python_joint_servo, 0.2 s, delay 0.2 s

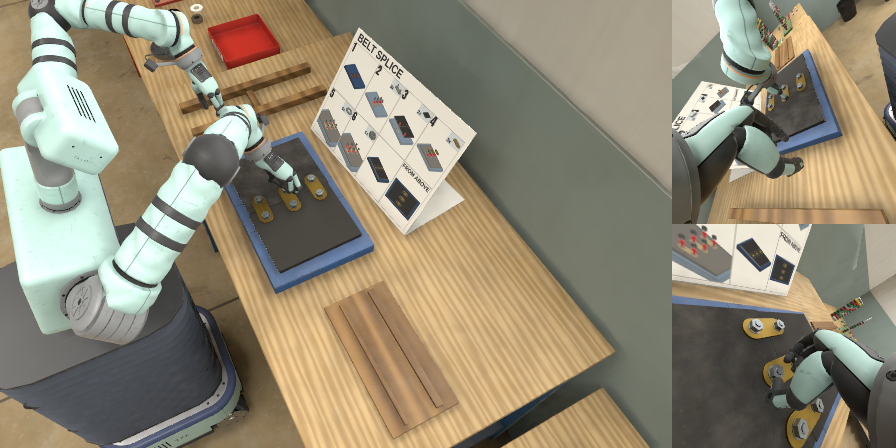R joints 141 14 -120 84 141 -97 170, 513 15 904, 0 -2 -100, 50 -87 2, 15, tips 13 20 90, 14 59 92, 6 37 62. L joints 119 106 -93 126 143 -63 -10, 427 247 1000, 0 -1 -100, -43 90 -1, 17, tips 13 -19 104, 13 -60 105, 5 -37 62. Torso joints 156. Base. Camera 287 -716 1887, 25 50 -83, 90 -44 0
right.servo_j([2.456, 0.246, -2.095, 1.467, 2.458, -1.696, 2.975])
right.gripper.move(0.015)
right.move_thumb(0.013, 0.020, 0.090)
right.move_index(0.014, 0.059, 0.092)
right.move_middle(0.006, 0.037, 0.062)
left.servo_j([2.074, 1.842, -1.625, 2.191, 2.497, -1.106, -0.176])
left.gripper.move(0.017)
left.move_thumb(0.013, -0.019, 0.104)
left.move_index(0.013, -0.060, 0.105)
left.move_middle(0.005, -0.037, 0.062)
torso.move(0.156)
base.move(0.000, 0.000, 0.000)

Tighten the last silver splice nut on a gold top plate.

right.servo_j([2.524, 0.366, -2.053, 1.577, 2.395, -1.690, 2.879])
right.move_thumb(0.014, 0.020, 0.090)
right.move_index(0.015, 0.059, 0.092)
right.move_middle(0.006, 0.037, 0.061)
left.servo_j([2.074, 1.842, -1.625, 2.191, 2.496, -1.106, -0.175])
left.move_thumb(0.013, -0.018, 0.104)
left.move_middle(0.005, -0.036, 0.062)
